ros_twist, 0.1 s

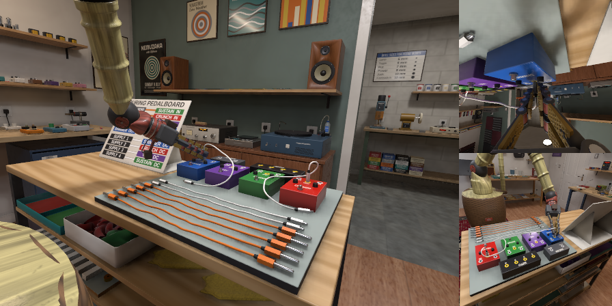R 722 321 88, 82 -35 -46, 39 92 0, 9. Camera 120 -207 253, 81 55 -20, 57 -82 4

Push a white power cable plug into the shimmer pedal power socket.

twist: {linear: {x: -0.009, y: 0.004, z: -0.019}, angular: {x: 0.00, y: 0.00, z: 0.00}}
gripper: {position: 0.006}
